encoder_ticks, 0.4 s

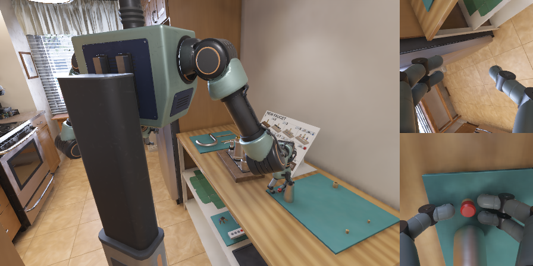R joints 2 26 73 27 -77 37, 408 -433 872, 0 0 -100, 71 -71 0, 26, tips 0 -22 129, 12 21 130, -12 21 130. L joints -22 18 120 1 -55 21, 459 327 1035, 69 13 -72, -71 -8 -70, 60, tips 0 39 145, 12 -38 147, -12 -38 146. Torso joints 941. Base. Camera -434 -426 1498, 84 40 -37, 42 -91 -5
2069,2347,2881,2356,1177,2474,26,0,-22,129,12,21,130,-12,21,130,1794,2258,3412,2054,1426,2290,60,0,39,145,12,-38,147,-12,-38,146,941,0,0,2048

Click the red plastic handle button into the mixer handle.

2069,2347,2881,2356,1177,2474,17,0,-17,129,12,16,130,-12,17,130,1794,2258,3412,2054,1426,2290,60,0,39,145,12,-38,147,-12,-38,146,941,0,0,2048
